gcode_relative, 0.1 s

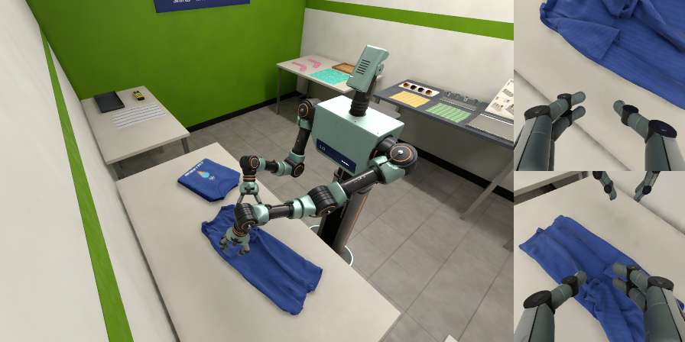R 531 -90 1018, 37 53 -76, 85 -53 3, 36, tips 0 -27 146, 12 26 146, -12 26 146. L 688 35 1020, 20 -16 -97, -61 75 -25, 39, tips 0 29 146, 12 -28 147, -12 -28 147. Base. Camera 880 507 1895, -41 -62 -67, -83 55 0

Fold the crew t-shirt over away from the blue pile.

T1 G91 G1 X0.4 Y-0.2 Z-0.2 A0.0 B0.0 C0.0 S36.5
T2 G91 G1 X0.2 Y-0.2 Z-0.4 A0.0 B0.0 C0.0 S39.7
M100 (base) 9.3 -1.9 -2.6
